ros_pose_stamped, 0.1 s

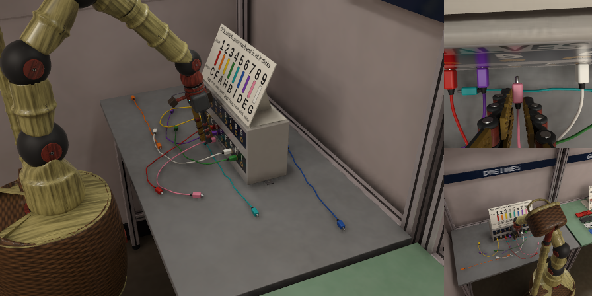R 540 139 927, 18 0 -98, -1 -100 0, 13. Base. Camera 83 -1185 1737, 31 80 -52, 93 -38 -3
pose: {position: {x: 0.5405, y: 0.1393, z: 0.9271}, orientation: {x: -0.996, y: 0.006, z: -0.088, w: 0.000}}
gripper: {position: 0.0127}
base: {forward: 0.0000, left: 0.0000, turn_left: 0.000}

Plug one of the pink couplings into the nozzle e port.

pose: {position: {x: 0.5457, y: 0.1405, z: 0.9269}, orientation: {x: -0.996, y: 0.004, z: -0.086, w: 0.001}}
gripper: {position: 0.0000}
